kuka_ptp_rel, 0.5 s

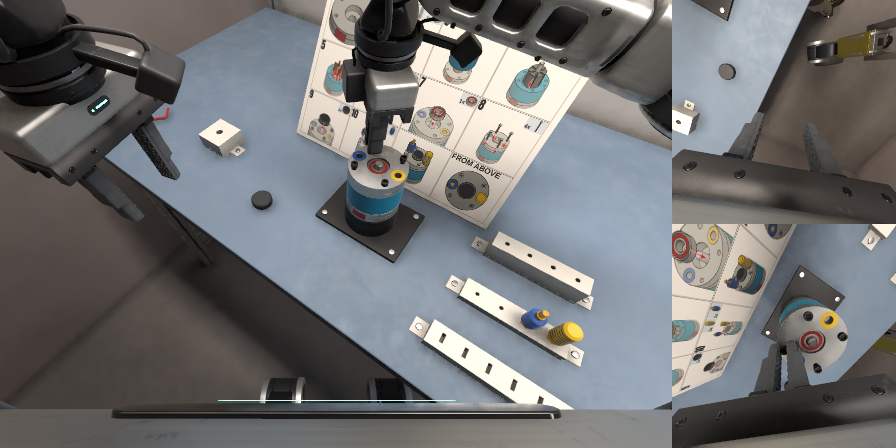R joints 82 22 -76 95 -97 101 153, 441 -54 145, 1 0 -100, -99 -15 -1, 9. L joints 106 60 -92 132 -76 93 -38, 313 199 195, 0 0 -100, -93 36 0, 50. Torso joints 382. Base. Head 0 57. Camera 110 0 441, 54 0 -84, 0 -100 0

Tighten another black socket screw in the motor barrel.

R: PTP_REL {A1 0.11, A2 0.05, A3 -0.14, A4 0.01, A5 0.12, A6 -0.14, A7 -3.29}
R: GRIP(23.9)
